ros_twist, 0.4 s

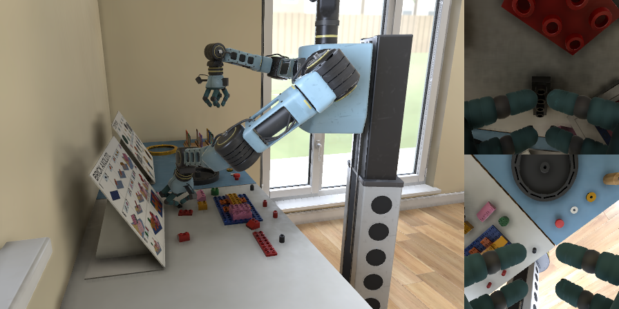R 421 -340 317, 0 0 -100, -34 -94 0, 22, tips 19 -19 109, 19 19 109, -19 20 109, -19 -20 109. L 539 -89 12, 32 -35 -88, 73 68 0, 6, tips 19 12 107, 19 -11 107, -19 -11 107, -19 11 107. Base. Camera 211 1041 511, 10 -96 -27, -99 -10 -1

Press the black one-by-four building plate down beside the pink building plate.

right_twist: {linear: {x: 0.000, y: 0.000, z: 0.000}, angular: {x: 0.00, y: 0.00, z: 0.00}}
right_gripper: {position: 0.022}
right_thumb: {thumb_x: 0.000, thumb_y: 0.000, thumb_z: 0.000}
right_index: {index_x: 0.000, index_y: 0.000, index_z: 0.000}
right_middle: {middle_x: 0.000, middle_y: 0.000, middle_z: 0.000}
right_ring: {ring_x: 0.000, ring_y: 0.000, ring_z: 0.000}
left_twist: {linear: {x: 0.000, y: 0.000, z: -0.007}, angular: {x: 0.00, y: 0.00, z: 0.00}}
left_gripper: {position: 0.000}
left_thumb: {thumb_x: 0.000, thumb_y: -0.014, thumb_z: 0.002}
left_index: {index_x: 0.000, index_y: 0.003, index_z: 0.004}
left_middle: {middle_x: 0.000, middle_y: 0.011, middle_z: 0.004}
left_ring: {ring_x: 0.000, ring_y: -0.011, ring_z: 0.004}
cmd_vel: {linear: {x: 0.000, y: 0.000}, angular: {z: 0.000}}
